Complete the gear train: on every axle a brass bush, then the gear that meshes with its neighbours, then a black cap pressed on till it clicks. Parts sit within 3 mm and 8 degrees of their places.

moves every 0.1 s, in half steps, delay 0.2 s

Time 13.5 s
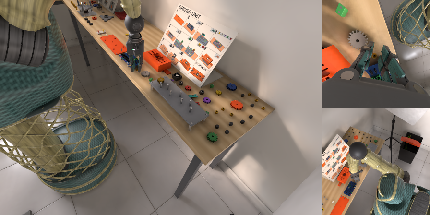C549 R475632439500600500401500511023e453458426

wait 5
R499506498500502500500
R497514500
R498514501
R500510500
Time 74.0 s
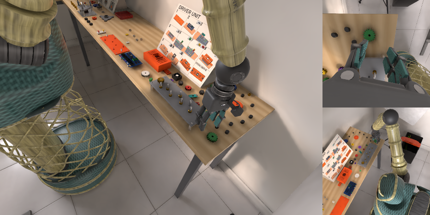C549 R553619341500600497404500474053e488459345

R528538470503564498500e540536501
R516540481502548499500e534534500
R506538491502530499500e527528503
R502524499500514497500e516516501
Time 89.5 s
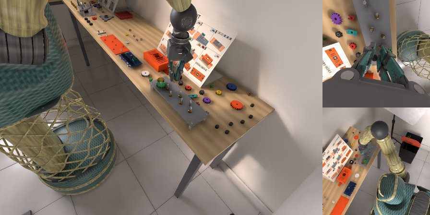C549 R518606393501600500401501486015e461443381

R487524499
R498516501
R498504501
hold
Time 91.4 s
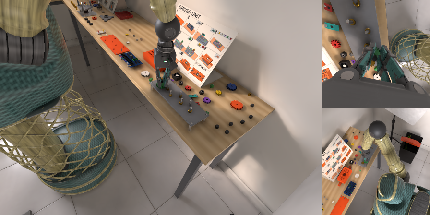C549 R508616393500600500401500486015e466446383

R500500503
R500502503
R500506503
R500510500
R500512500
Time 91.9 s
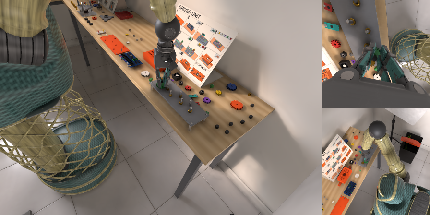C549 R508616393500600500401500486015e467446384

R500514503
R501514502
R500512500
R500512503
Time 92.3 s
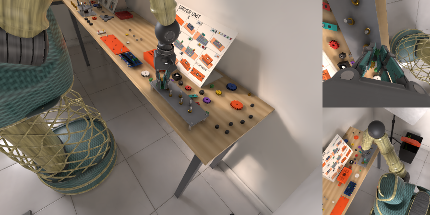C549 R508618393500600500401500486015e469448384

hold
hold
R500508503
R500502503
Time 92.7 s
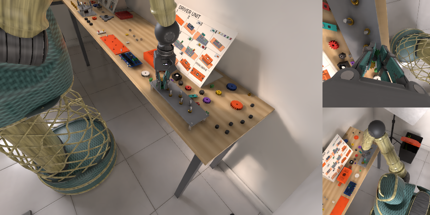C549 R508619393500600501401500486015e470448384

R500498503
R500494503
R500492503
hold
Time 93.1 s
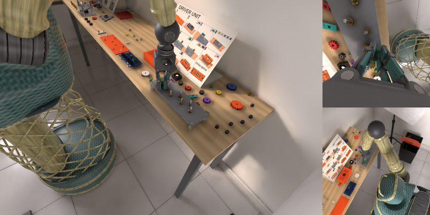C549 R508619393500600500401500486015e469448385

hold
R500492503502498499510
R500492503502498499507
hold
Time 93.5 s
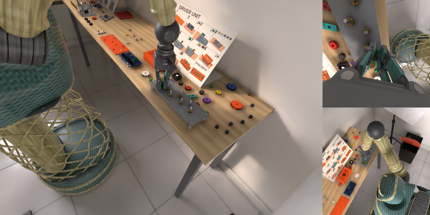C549 R508619393500600499401500486015e469448385

hold
hold
R500500500
hold
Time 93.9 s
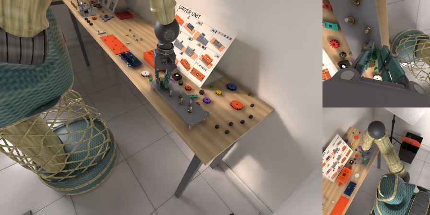C549 R508618393500600500401500485022e468447384

hold
hold
hold
R503480500500494500500
R516464501500486500500
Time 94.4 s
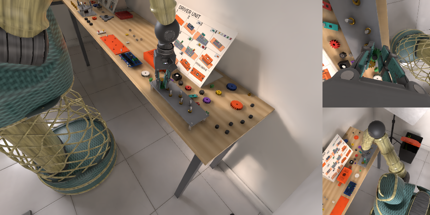C549 R508618393500600500401500485022e468447384

R548462502500472500500
R582476505497456500503
R604496507497448500500e551524468
R609508508499446498500
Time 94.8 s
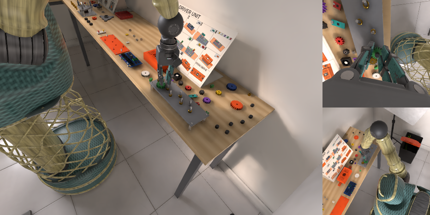C549 R513612393500600500404501474022e465445381

R608512506499446498500
R607514504499448498500
R606516507499448498500
R606518507499446498500
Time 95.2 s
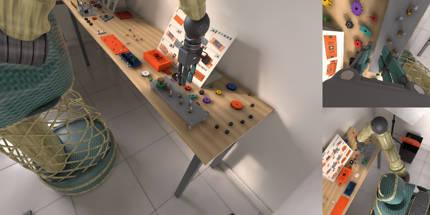C549 R536612395501600499422500438025e478451374

R606518507500446497500
R605516508500448497503e566558452
R606516507500448497500
R606516507500446497500
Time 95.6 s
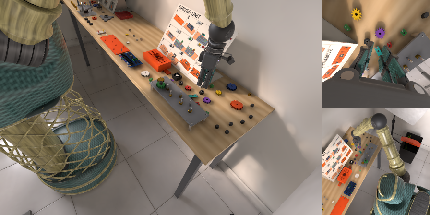C549 R560616396501600499452500412025e493463366

R605518508500446497500
R605516508500448497500
R605516508502448496500
R605518508502446496503
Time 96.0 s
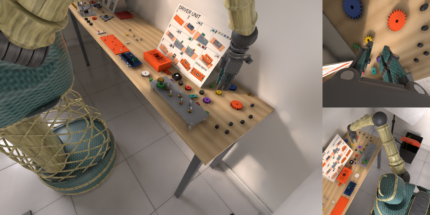C549 R583620398502600499491500400028e508477357

R603522509502446496500e552590477
R601524511502448496500e551594485
R586528510500454497500e542584497
R563528511500464497500
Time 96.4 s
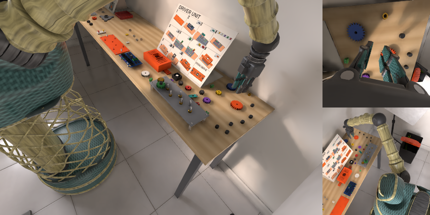C549 R606624399504600501531500405028e519495351

R534524513503480498500
R513520511
R502514506500498497500
R499508506
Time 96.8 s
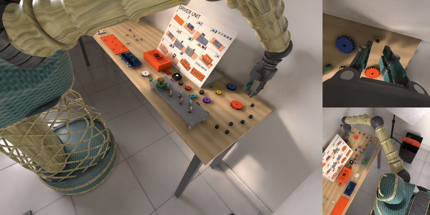C549 R621630401503600503555501416031e527512352

R498504504
hold
hold
hold
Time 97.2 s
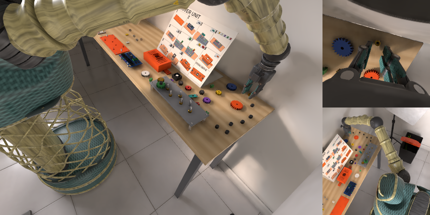C549 R621632401504600503555500417031e528512353

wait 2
R498508504
R496516505
R498516504
R498512501
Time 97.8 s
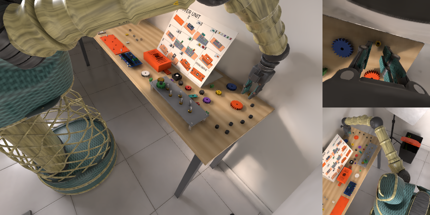C549 R621634402505600503555500417031e528513353

hold
R498500501
R500498500500500500469
hold
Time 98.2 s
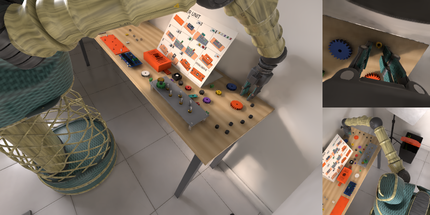C549 R621636402505600503555500417031e528514354

hold
hold
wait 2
R492484499500508500500
R481468494500516500500
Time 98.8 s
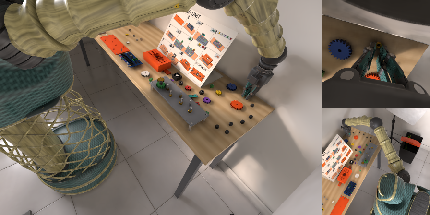C549 R621636402504600503555500417014e528514354

R453458487500532500500
R426458477500550500500
R411460473500558500500
R406466472498562501500e450410502
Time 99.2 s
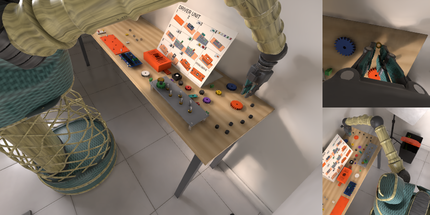C549 R616631400505600503544500410014e525506352

R406470472497562502500e448416513
R405472470500562503500e445416523
R406470472500562503500e442420529
R406470472498562501500e440426533
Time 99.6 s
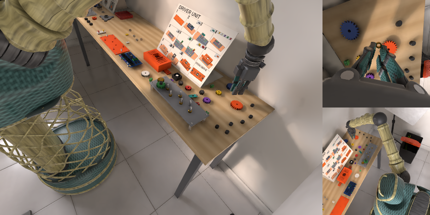C549 R597624394506600500500500400014e514486352

R404472473498560501500
R404472473500560503500
R404472473500562503500
R404472473498564501500
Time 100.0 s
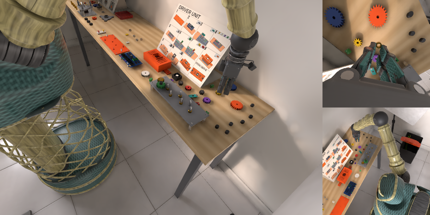C549 R576618388506600498456501410014e501469358

R404474473498562501500
R403476471500562503500e436452531
R407482471500558503500e443460527
R420492474498552501500e452470530
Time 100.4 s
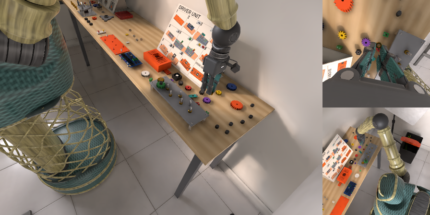C549 R556612382504600496420501440014e486456367

R445508485498536501500e479488525
R474522494498520501500e505504516
R493522497e514510509
R499514498501502502500e510508503
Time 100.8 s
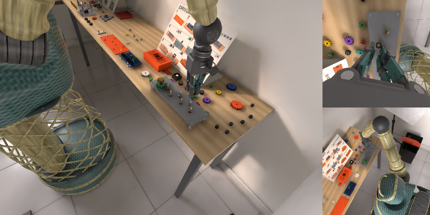C549 R539610376502600495404501474014e476450372

hold
R498500501
hold
hold
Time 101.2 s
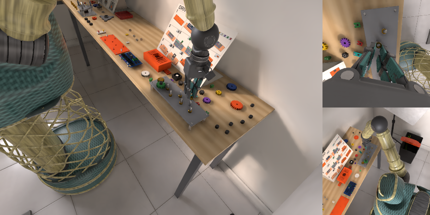C549 R538614376501600495403500477014e478451373

hold
hold
hold
hold
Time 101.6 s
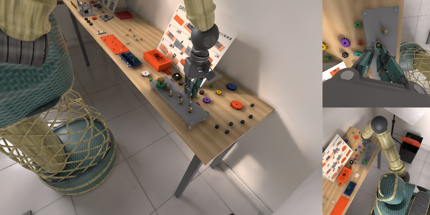C549 R538614376501600495403500477014e478451373

R500504500
R503510500
R503512500
R500508500
R498502501
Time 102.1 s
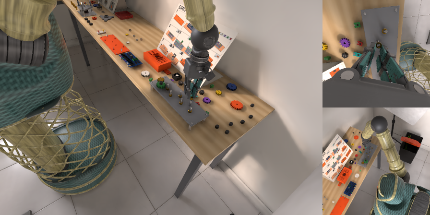C549 R538615376501600495403500477014e479452374

hold
hold
hold
R500504500
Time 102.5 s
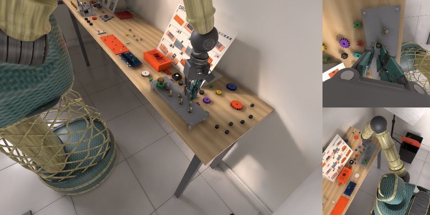C549 R538616376501600495403500477014e480453374

R500510500
R500520500
R500526500
R498530501
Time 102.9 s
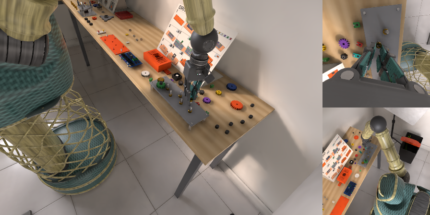C549 R538617376501600495403500477014e481453374

R498528501
R498520501
R500512500
R500506500
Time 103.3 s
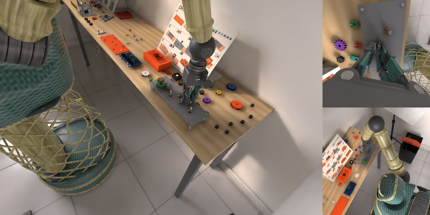C549 R538624376501600495403500477014e486457375

hold
hold
R498502501500500500510
R498502501500500500507
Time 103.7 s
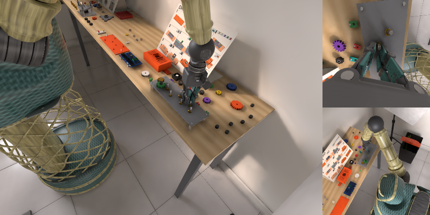C549 R538625376501600495403500477014e487458376

hold
hold
R500498500
hold
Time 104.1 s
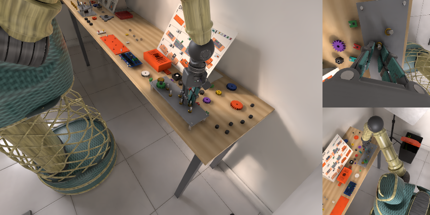C549 R538625376501600495403500477021e487458376

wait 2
R500482500
R500462503500498500503
R500448510500488500500
R504448522500474500504
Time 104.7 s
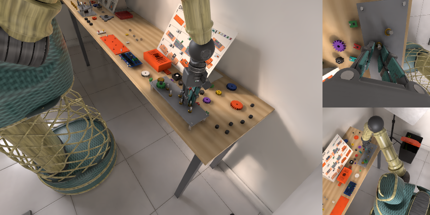C549 R539624376501600495403500477021e486457376

R513474542503456500500e490490475
R519502558503440500503e518510474
R521520564501434502500e534522483
R521524566501432502505
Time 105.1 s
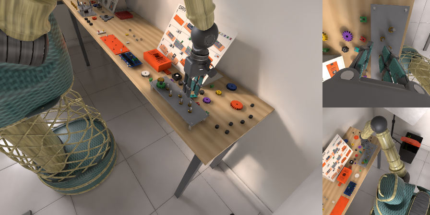C549 R540614381502600496409500458028e480453373

R518524563502432503500
R517526562502432503503
R519530560502434503500
R519532560504436502504
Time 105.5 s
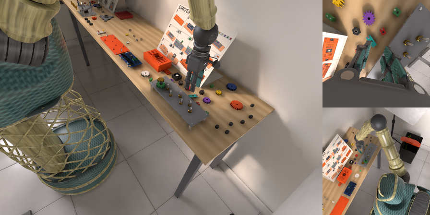C549 R544619395502600498441499419036e488458370

R515534551503440500500
R511534536501450502500e539540489
R507530520501470502500e530530493
R502522506e517518500
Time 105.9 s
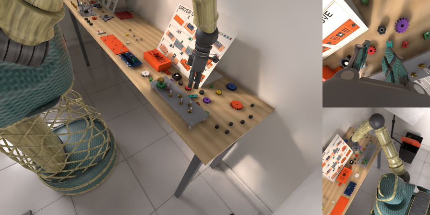C549 R548626407501600500486500401043e498466368

R500512503e508508504
R498508501e505506504
Re503504500
R500502500
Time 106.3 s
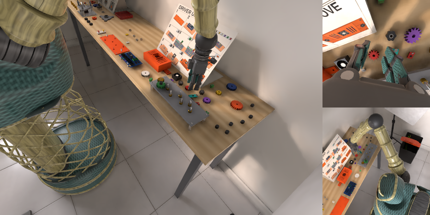C549 R549631410500600500499500400043e502471368

hold
hold
hold
hold
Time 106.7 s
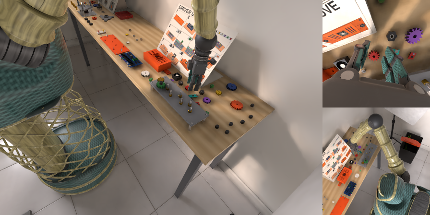C549 R549632410500600500499500400043e503472368

hold
R497508500
R496514501
R497516502
R500512503
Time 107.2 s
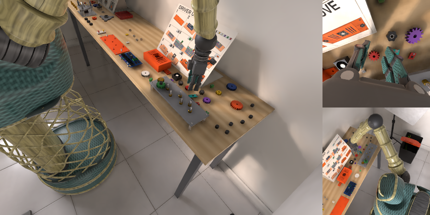C549 R549633410500600500499500400043e503472369

hold
hold
R498500501499500498460
R498500501499500498460
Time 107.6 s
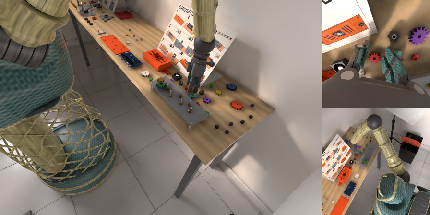C549 R549635410500600500499500400043e504474370

R500500500500500500460
hold
R499500498
hold
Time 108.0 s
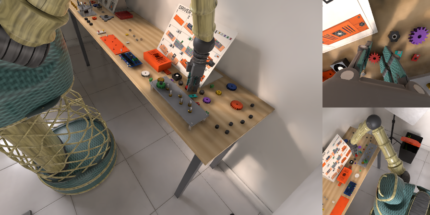C549 R549635410500600500499500400032e504473371

hold
hold
hold
hold
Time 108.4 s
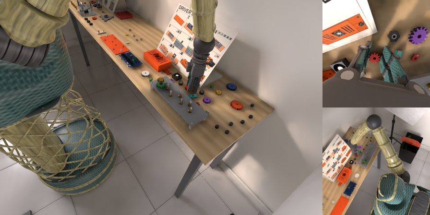C549 R549635410500600500499500400032e504473371

hold
R496478498
R488456494500498500500
R464436481500496500500
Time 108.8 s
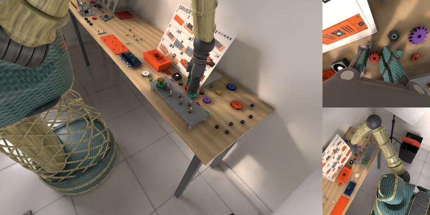C549 R549635410500600500499500400032e504473371

R441428469500494500500e442438453
R427428461500494500500e431434446
R420436457498494501500e429440450
R416446455498494501500
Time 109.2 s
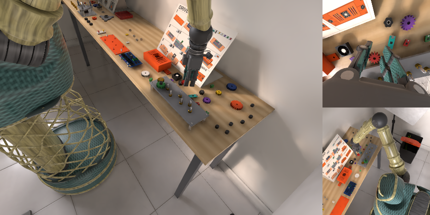C549 R540621405501600501502501400032e494463364

R420456457498494501500
R442484471498494501500
R467510482
R488520494
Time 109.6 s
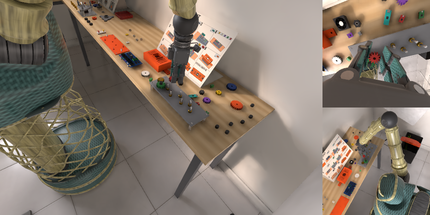C549 R523611396501600501507501400032e479451354

R497514500
hold
hold
R500500500
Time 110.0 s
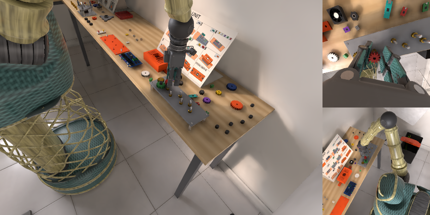C549 R520614394501600500507500400032e478450355

hold
hold
hold
hold
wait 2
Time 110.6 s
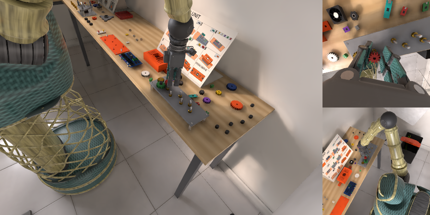C549 R520614394501600500507500400032e478450356

R500506503
R501510504
R501508504
hold
hold
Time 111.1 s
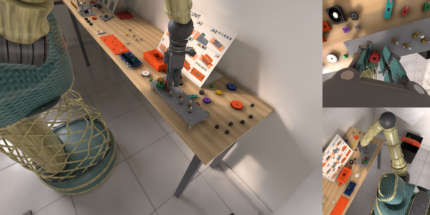C549 R520615395501600500507500400032e479451357

R499500498
hold
R500506500
R500510500
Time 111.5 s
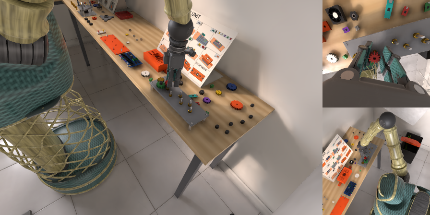C549 R520616395501600500507500400032e480451357

R500512500
R500514500
R500514500
R500514500
